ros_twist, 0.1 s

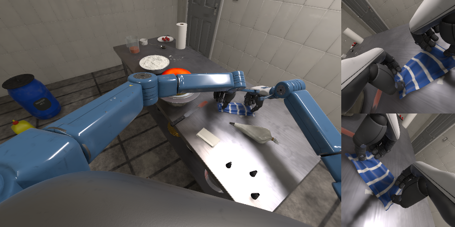R 859 -345 23, 5 -8 -100, 92 39 1, 35, tips 21 38 177, 30 95 178, 6 95 178, -17 96 172, -39 99 155. L 848 -174 23, -4 1 -100, -100 -2 4, 40, tips 21 -36 177, 30 -97 178, 6 -98 178, -18 -99 173, -39 -101 155. Camera 135 16 651, 65 16 -75, 23 -97 0

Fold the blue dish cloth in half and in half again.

right_twist: {linear: {x: 0.000, y: 0.000, z: 0.000}, angular: {x: 0.00, y: 0.00, z: 0.00}}
right_gripper: {position: 0.038}
right_thumb: {thumb_x: 0.000, thumb_y: 0.000, thumb_z: 0.000}
right_index: {index_x: 0.000, index_y: 0.000, index_z: 0.000}
right_middle: {middle_x: 0.000, middle_y: 0.000, middle_z: 0.000}
right_ring: {ring_x: 0.000, ring_y: 0.000, ring_z: 0.000}
right_little: {little_x: 0.000, little_y: 0.000, little_z: 0.000}
left_twist: {linear: {x: -0.008, y: 0.001, z: 0.000}, angular: {x: -0.01, y: -0.03, z: 0.00}}
left_gripper: {position: 0.043}
left_thumb: {thumb_x: 0.005, thumb_y: 0.018, thumb_z: 0.000}
left_index: {index_x: 0.000, index_y: -0.020, index_z: 0.005}
left_middle: {middle_x: 0.000, middle_y: -0.024, middle_z: 0.000}
left_ring: {ring_x: 0.000, ring_y: -0.021, ring_z: 0.000}
left_little: {little_x: 0.000, little_y: -0.021, little_z: 0.000}
